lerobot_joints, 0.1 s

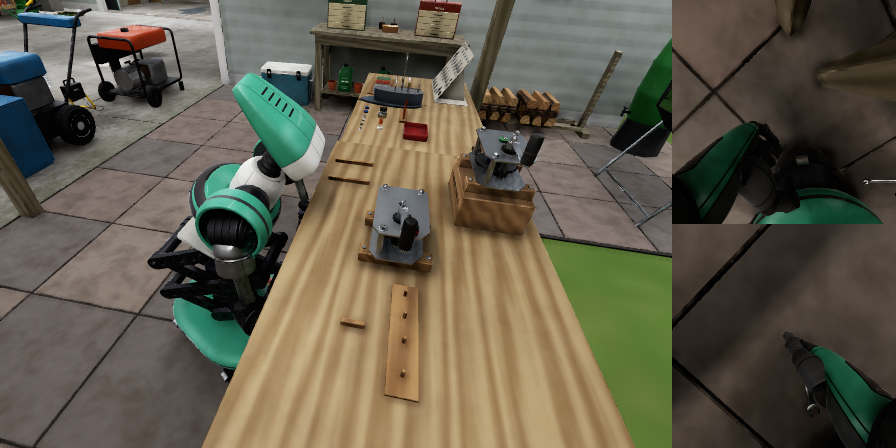R joints 36 14 -49 34 49 -19 89, 377 -143 85, 4 75 -66, 18 -66 -73, 27, tips 55 104 74, 26 141 100, 4 151 106, -17 145 97, -40 123 85. L joints -20 68 -21 85 124 -27 40, 179 376 271, 0 -88 -47, 0 -47 88, 21, tips 17 -22 107, 17 -72 108, 6 -44 74, -10 -40 66, -22 -39 59. Torso joints 5. Base. Camera 523 -846 1447, -12 77 -62, 98 19 5
{"right_j1.pos": 36.4, "right_j2.pos": 13.9, "right_j3.pos": -49.2, "right_j4.pos": 34.3, "right_j5.pos": 49.1, "right_j6.pos": -19.0, "right_j7.pos": 89.2, "right_grip.pos": 28, "right_thumb_x.pos": 55.4, "right_thumb_y.pos": 103.9, "right_thumb_z.pos": 74.1, "right_index_x.pos": 26.5, "right_index_y.pos": 140.9, "right_index_z.pos": 100.3, "right_middle_x.pos": 4.4, "right_middle_y.pos": 150.6, "right_middle_z.pos": 105.7, "right_ring_x.pos": -17.3, "right_ring_y.pos": 145.0, "right_ring_z.pos": 97.3, "right_little_x.pos": -39.9, "right_little_y.pos": 122.7, "right_little_z.pos": 84.9, "left_j1.pos": -20.4, "left_j2.pos": 67.7, "left_j3.pos": -21.2, "left_j4.pos": 84.8, "left_j5.pos": 124.0, "left_j6.pos": -27.3, "left_j7.pos": 39.6, "left_grip.pos": 22, "left_thumb_x.pos": 17.2, "left_thumb_y.pos": -21.9, "left_thumb_z.pos": 106.9, "left_index_x.pos": 16.7, "left_index_y.pos": -72.2, "left_index_z.pos": 107.7, "left_middle_x.pos": 6.5, "left_middle_y.pos": -43.7, "left_middle_z.pos": 73.8, "left_ring_x.pos": -10.1, "left_ring_y.pos": -39.8, "left_ring_z.pos": 65.8, "left_little_x.pos": -21.6, "left_little_y.pos": -39.4, "left_little_z.pos": 59.4, "t1.pos": 5.3, "forward.pos": 0.0, "left.pos": 0.0, "turn_left.pos": 0.0}

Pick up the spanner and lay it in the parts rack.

{"right_j1.pos": 37.2, "right_j2.pos": 13.0, "right_j3.pos": -49.3, "right_j4.pos": 32.1, "right_j5.pos": 51.1, "right_j6.pos": -18.4, "right_j7.pos": 87.0, "right_grip.pos": 28, "right_thumb_x.pos": 55.4, "right_thumb_y.pos": 103.8, "right_thumb_z.pos": 74.2, "right_index_x.pos": 27.2, "right_index_y.pos": 143.4, "right_index_z.pos": 96.9, "right_middle_x.pos": 4.4, "right_middle_y.pos": 153.6, "right_middle_z.pos": 101.4, "right_ring_x.pos": -17.2, "right_ring_y.pos": 145.2, "right_ring_z.pos": 97.1, "right_little_x.pos": -40.0, "right_little_y.pos": 122.8, "right_little_z.pos": 84.8, "left_j1.pos": -20.4, "left_j2.pos": 67.7, "left_j3.pos": -21.2, "left_j4.pos": 84.8, "left_j5.pos": 124.0, "left_j6.pos": -27.3, "left_j7.pos": 39.6, "left_grip.pos": 22, "left_thumb_x.pos": 17.1, "left_thumb_y.pos": -21.8, "left_thumb_z.pos": 106.8, "left_index_x.pos": 16.3, "left_index_y.pos": -71.5, "left_index_z.pos": 107.7, "left_middle_x.pos": 6.5, "left_middle_y.pos": -43.6, "left_middle_z.pos": 73.7, "left_ring_x.pos": -10.1, "left_ring_y.pos": -39.6, "left_ring_z.pos": 66.2, "left_little_x.pos": -21.4, "left_little_y.pos": -39.4, "left_little_z.pos": 58.6, "t1.pos": 5.2, "forward.pos": 0.2, "left.pos": -0.1, "turn_left.pos": 0.0}
